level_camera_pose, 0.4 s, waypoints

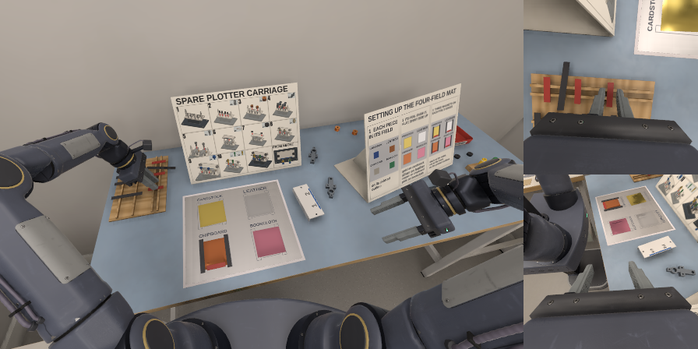R 288 494 261, -73 68 -5, -5 1 100, 65. L -369 621 482, 30 95 6, 20 0 -98, 20. Base. Head -3 50. Camera 664, 0 77 64, 100 0 0
R572624315427568495495501600065 L408655370530595506520500402020 B500500500 E500500

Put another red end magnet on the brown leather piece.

L407658370541591510522501403020
